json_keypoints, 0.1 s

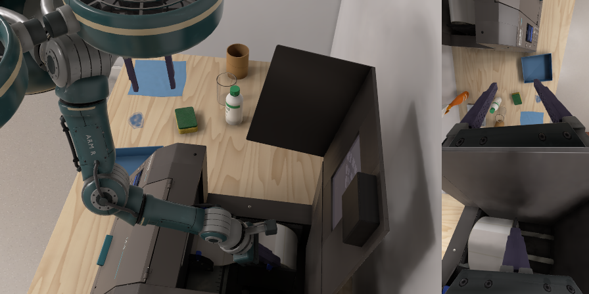R 245 -489 205, 52 -28 -81, -63 -76 -14, 0. L 239 -22 405, 2 -12 -99, -81 58 -9, 80. Camera -181 -857 1232, 39 53 -75, 80 -60 0
{"right": {"points": [183.0, -456.3, 302.1, 251.6, -481.8, 206.5, 239.0, -497.1, 203.7]}, "left": {"points": [236.8, -6.8, 523.7, 198.6, 7.4, 400.3, 279.6, -50.6, 409.0]}}

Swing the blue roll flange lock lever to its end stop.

{"right": {"points": [194.1, -464.7, 281.8, 262.1, -489.6, 185.6, 249.4, -505.0, 182.7]}, "left": {"points": [237.0, -6.8, 523.6, 198.7, 7.5, 400.1, 279.7, -50.6, 408.8]}}
